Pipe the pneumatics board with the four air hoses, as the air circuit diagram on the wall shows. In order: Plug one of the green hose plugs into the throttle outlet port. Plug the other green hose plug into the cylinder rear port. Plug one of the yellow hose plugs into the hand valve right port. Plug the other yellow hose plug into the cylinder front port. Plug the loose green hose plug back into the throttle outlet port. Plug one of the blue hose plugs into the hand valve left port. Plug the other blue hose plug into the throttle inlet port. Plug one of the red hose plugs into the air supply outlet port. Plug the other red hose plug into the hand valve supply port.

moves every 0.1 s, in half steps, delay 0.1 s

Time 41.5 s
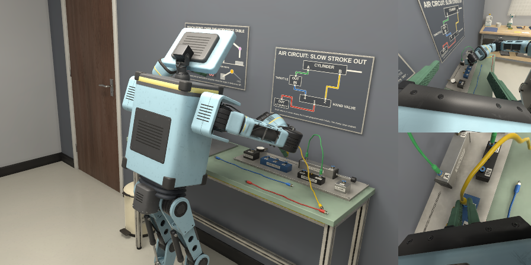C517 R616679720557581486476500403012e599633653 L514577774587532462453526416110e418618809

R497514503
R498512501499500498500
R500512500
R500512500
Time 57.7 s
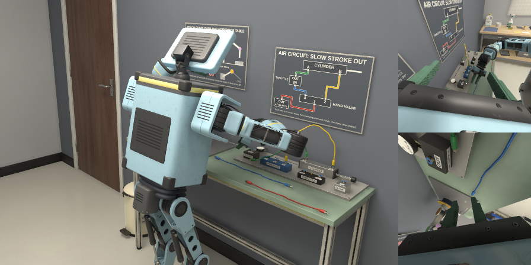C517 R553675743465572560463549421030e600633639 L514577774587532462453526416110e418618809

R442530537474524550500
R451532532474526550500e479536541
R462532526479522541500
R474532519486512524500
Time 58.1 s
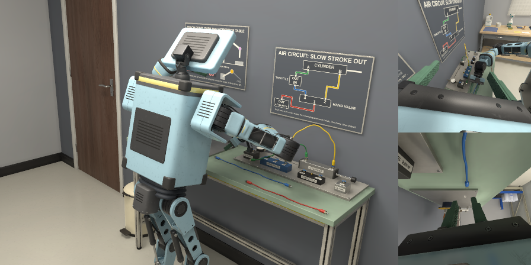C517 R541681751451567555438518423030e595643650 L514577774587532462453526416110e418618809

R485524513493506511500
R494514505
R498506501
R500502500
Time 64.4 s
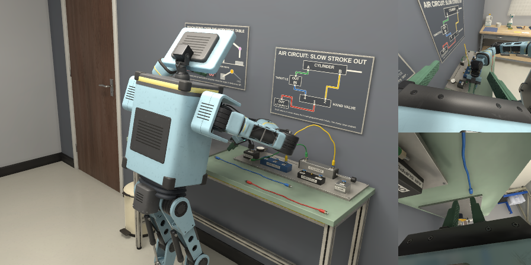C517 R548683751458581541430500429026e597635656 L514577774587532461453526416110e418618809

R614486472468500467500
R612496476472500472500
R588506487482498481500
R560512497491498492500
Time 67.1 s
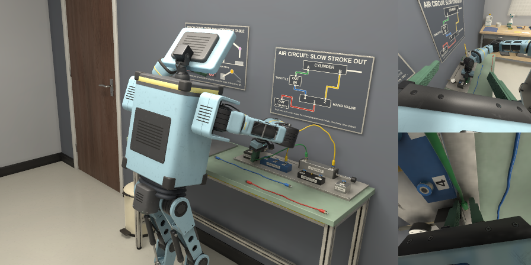C517 R578698746482597517431500428021e597631661 L514577774587532462453526416110e418618809

hold
R500490497
R501470489
R503450472500496500500
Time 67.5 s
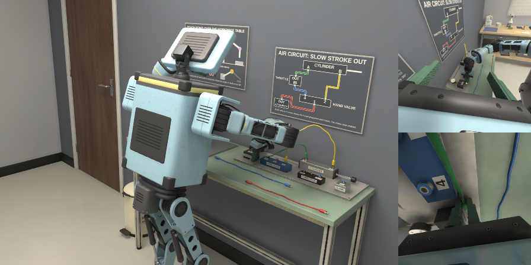C517 R578697745482597517431500428012e597631661 L514578775587532462453526416110e418618809

R505436452500486500500
R508434434500468500500
R515440418500452500500e519460435
R526452409495444494500
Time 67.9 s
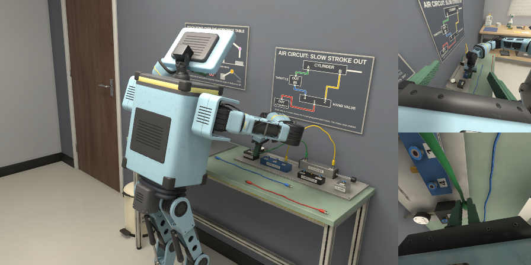C517 R579684736480597516440501420012e601625652 L514577774587532461453526416110e418618809

R536462408490444482500
R547472412490446472500
R558478413492448465500
R570484415495450463500
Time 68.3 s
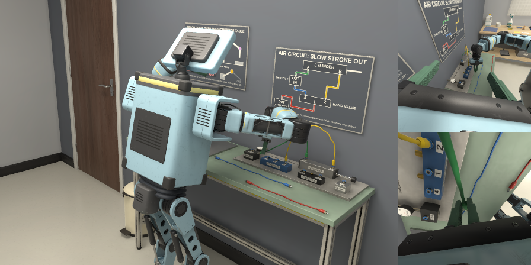C517 R587675716488599504477501403012e604617638 L514577775587532461453526416110e418618809

R579488420498450463500
R587492426502450462500e487478412
R590494434505452462500e480480406
R594494441509454464500
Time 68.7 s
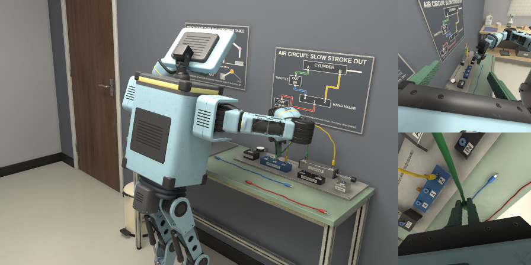C517 R604672698515599503516501401012e602612620 L514577774587532461453526416110e418618809

R596496450515452465500
R598502459518450465500
R596502468522452467500
R589504479524452470500
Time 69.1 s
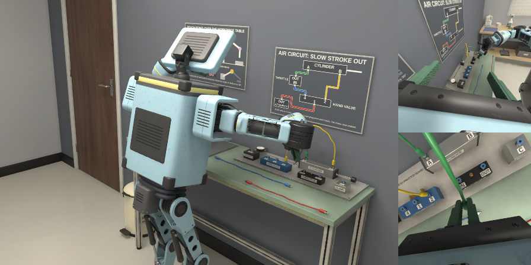C517 R625672687536590522551501414012e594610599 L514577774587532461453526416110e418618808

R582506487526450471500
R576508495531458472500
R571512501537470472500
R558514507534484475500
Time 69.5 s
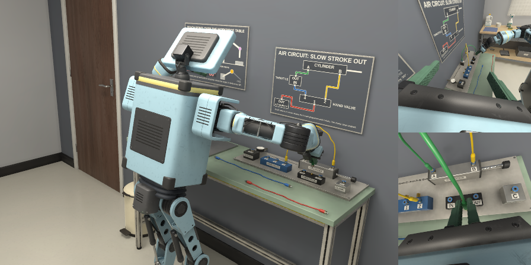C517 R643673683541575552578500438012e588609589 L514577774587532462453526416110e418618808

R539518510526496481500
R519520510518500490500
R506514508510500497500
R501506504
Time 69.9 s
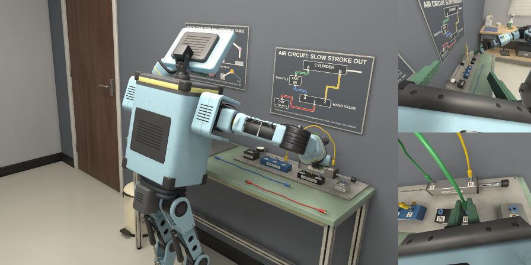C517 R652677684546556568583500444012e588612590 L514577774587532462453526416110e418618808

R500502500500500500500
R500500500
hold
hold
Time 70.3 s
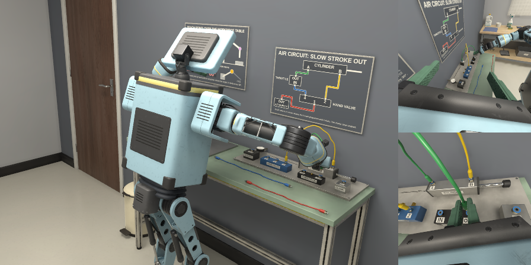C517 R652678684547555569583500444012e588612590 L514577774587532462453526416110e418618808

R502508499
R500516497502500499500
R500518497
R500514497
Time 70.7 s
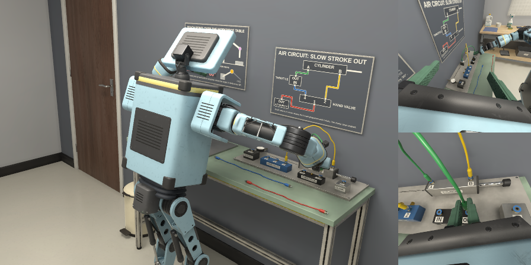C517 R652680684547554569583500444012e589613590 L514577774587532462453526416110e418618808

R500510500
R500512500
R500512500
R500512500
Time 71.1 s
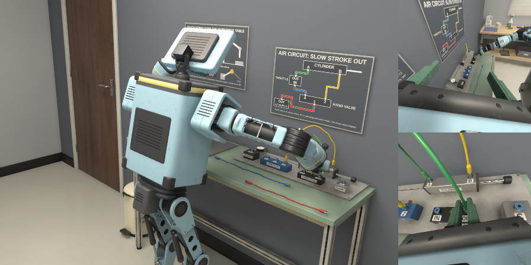C517 R652682684547554570583500444012e589615591 L514577774587532462453526416110e418618808

R499520498
R499528498
R497532497
R497534497
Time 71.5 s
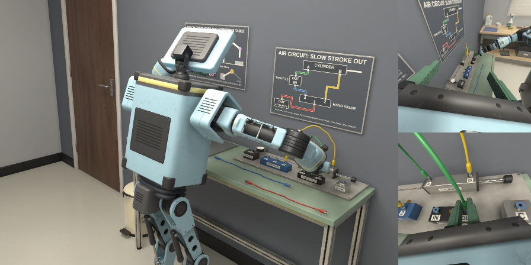C517 R652683684548553570583500444012e589616591 L514577774587532462453526416110e418618808

hold
hold
R497516497
R499508498
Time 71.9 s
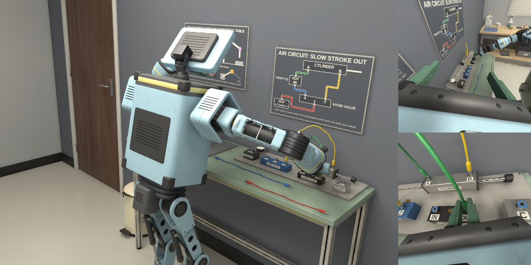C517 R652685684548552571583500444012e588618591 L514578775587532461453526416110e418618808

R499504498
R499500498
R499498498
hold
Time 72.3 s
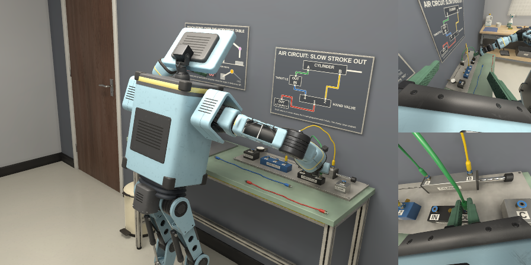C517 R652685684547554570583500444012e589616591 L515578775587532462453526416110e418618809

hold
R499498498500500500518
hold
hold
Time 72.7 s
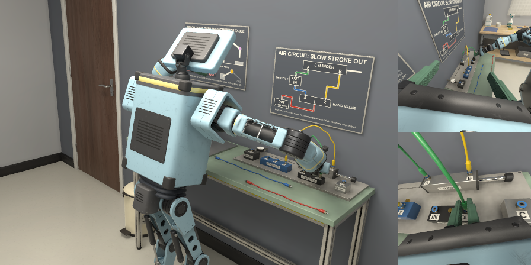C517 R652685684547554570583500444013e589616591 L515577774587532462453526416110e418618809

hold
R499502498
R493500488
R483498476
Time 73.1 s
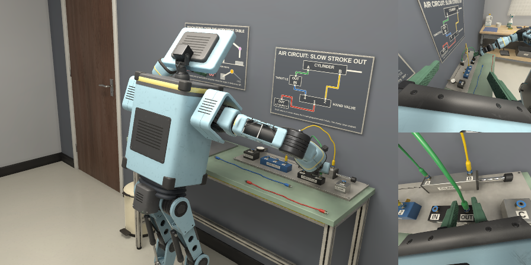C517 R652684684547554570583500444030e589616591 L514577774587532462453526416110e418618809

R473496470
R469498471500500503500
R468498474
R456496490502494499500
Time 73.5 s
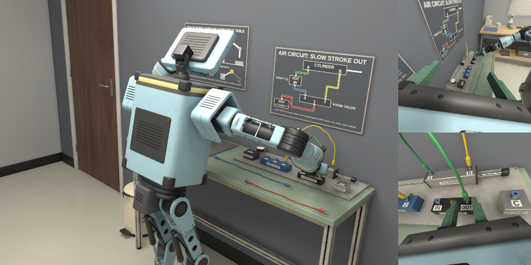C517 R648684679547554569583500444030e585612586 L514577774587532462453526416110e418618808

R435496512503488497500
R432496540506482498500
R447496564506480498500
R467498573506482498500
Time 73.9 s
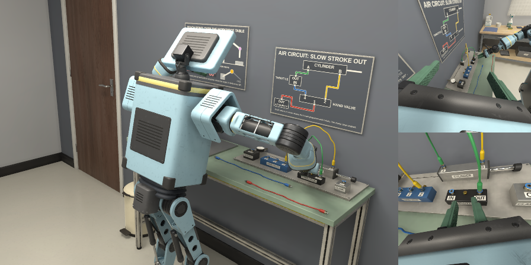C517 R635682681542552574587500451030e584609584 L514577774587532462453526416110e418618809

R486496571503486497500
R498498564502492499500
R510496569502496499500
R521500576500498500500
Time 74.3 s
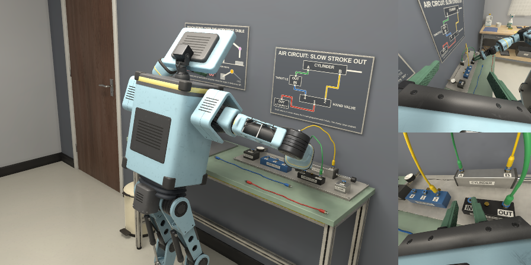C517 R631682696534550580592500460030e588616590 L514577774587532462453526416110e418618809

R531498578
R533500571
R527500555
R520500538
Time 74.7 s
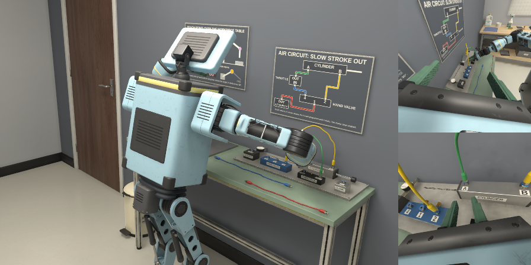C517 R636682711534550580592500461030e596620604 L514577775587532462453526416110e418618809

R512500521
R505500509
hold
R500500500
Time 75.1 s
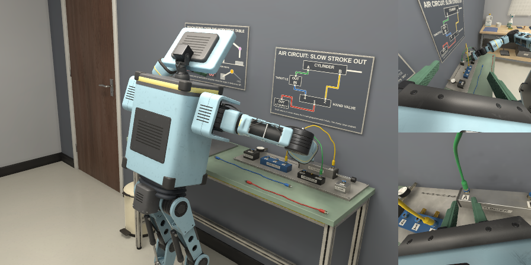C517 R640682718534550580592500461030e598620610 L514577774587532462453526416110e418618808

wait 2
R507500512500500500494
R515502524
R517502530
R520500530499500498500
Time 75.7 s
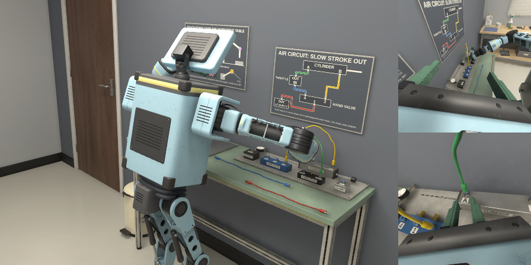C517 R641682721534550580592501461024e599620613 L514577774587532462453526416110e418618808

R518500529
R516500526
R510500518
R506500513
